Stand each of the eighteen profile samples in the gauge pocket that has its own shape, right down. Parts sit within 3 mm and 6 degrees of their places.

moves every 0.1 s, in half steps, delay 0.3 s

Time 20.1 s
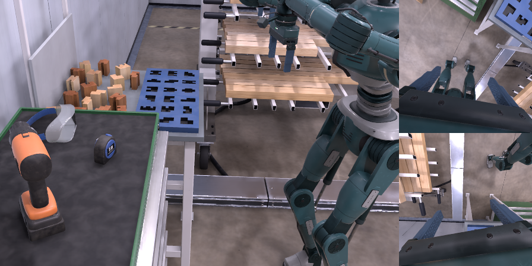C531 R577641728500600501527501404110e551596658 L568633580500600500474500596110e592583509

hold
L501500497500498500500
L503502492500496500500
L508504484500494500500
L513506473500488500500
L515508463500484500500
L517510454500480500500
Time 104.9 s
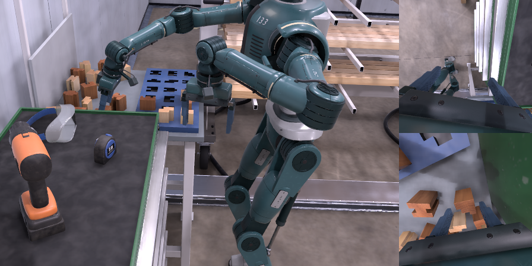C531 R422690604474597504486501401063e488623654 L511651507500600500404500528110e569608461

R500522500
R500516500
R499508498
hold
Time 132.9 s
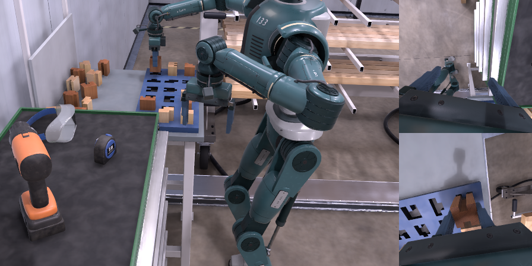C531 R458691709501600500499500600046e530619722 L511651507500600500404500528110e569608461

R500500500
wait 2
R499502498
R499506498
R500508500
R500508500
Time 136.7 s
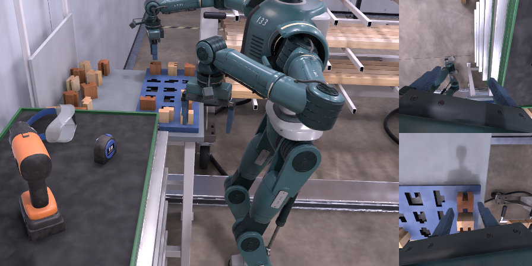C531 R456682709504600500474501597056e528618721 L511651507500600500404500528110e569608461

R493484505501478497500
R494486502501480497500
R496490500501484497500
R496492500502488499500
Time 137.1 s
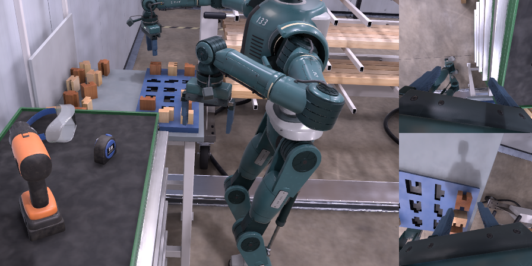C531 R455677710506600502454501589056e525617720 L511651507500600500404500528110e569608461

R498494501502492499500
R500498500
hold
hold
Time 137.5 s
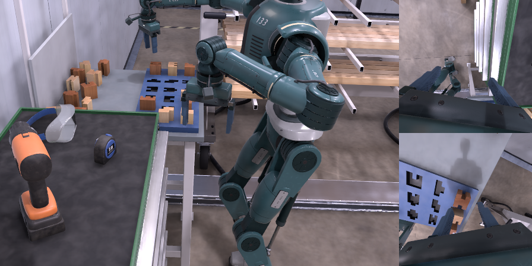C531 R454675710507600504443501582056e524617719 L511651507500600500404500528110e569608461

B500498502
B499493507
B497486513
B495478520
B494473525
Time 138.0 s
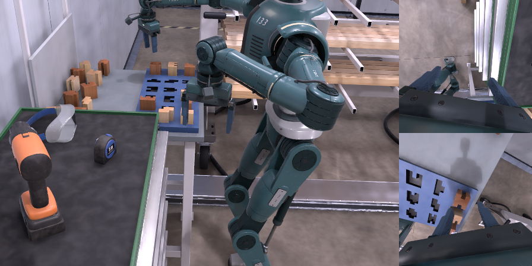C531 R453674710508600505442501581056e523617719 L511651507500600500404500528110e569608462

B494470528
B495468530
B495469529
B495472526
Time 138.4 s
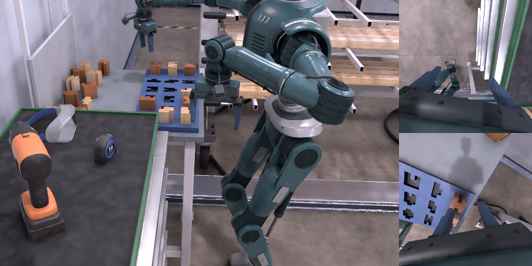C531 R448674712507600505437501578056e518617725 L518651512500600500403500523110e578608470

B495476522
B496482517
B498490510
B500496504
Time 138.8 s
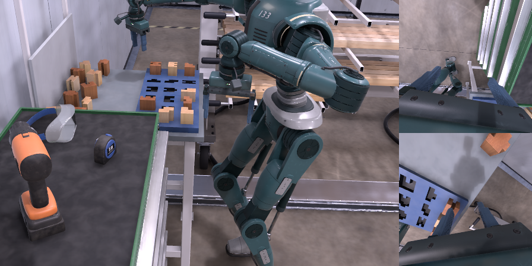C531 R440675714507600506430501572056e508617732 L526651521500600500401500514110e591608484

B501495505
B502489510
B503482516
B504476521
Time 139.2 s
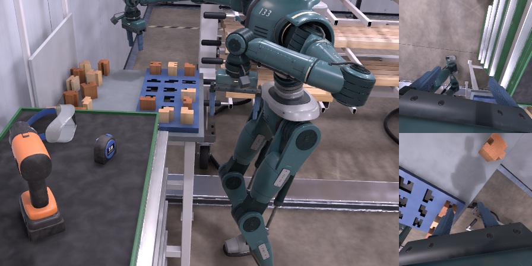C531 R437675714507600506428501569056e504617735 L530651525500600500401500510110e596608490

B505471525
B506468527
B507467528
B506468527
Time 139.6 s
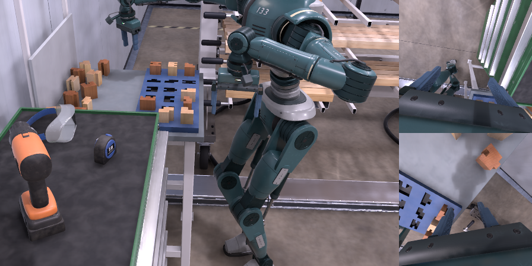C531 R430674714506600506425500566056e496617738 L532651529500600500400500506110e599608497

B505471525
B505476522
B504481517
B502487511
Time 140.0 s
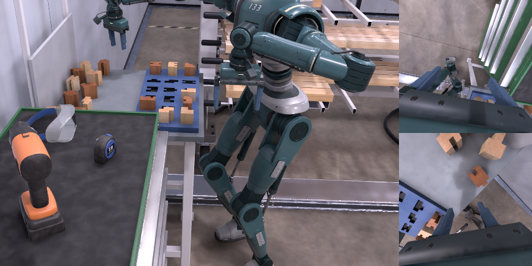C531 R416675714506600507420501559056e480617744 L533651538500600500400500497110e603608512

B501494505
hold
hold
hold
